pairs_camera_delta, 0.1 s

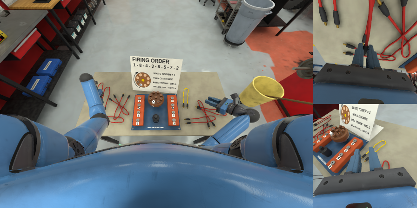R 350 -25 697, -61 -38 69, 73 -61 31, 23. L -448 -13 841, 2 67 74, 100 0 -2, 13. Base. Head 0 63. Camera 832, 0 -45 -89

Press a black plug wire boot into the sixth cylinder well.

R: position x=+1 y=+0 z=+0 | L: position x=+46 y=-29 z=-9 rotation rx=+10.0 ry=+2.9 rz=+1.3 grip=-13 | base forward=+0 left=+0 turn_left=+0.0
